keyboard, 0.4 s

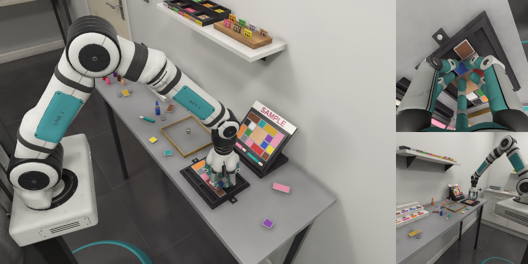R 84 792 633, 2 100 -1, -58 2 82, 29, tips 0 -23 146, 22 -7 146, 13 18 146, -13 18 146, -21 -7 146. Base. Camera 826, 0 67 74, 100 0 0

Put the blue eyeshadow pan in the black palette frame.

> a1 r6 w2 z4 middle 1 1 1 ring -1 1 1
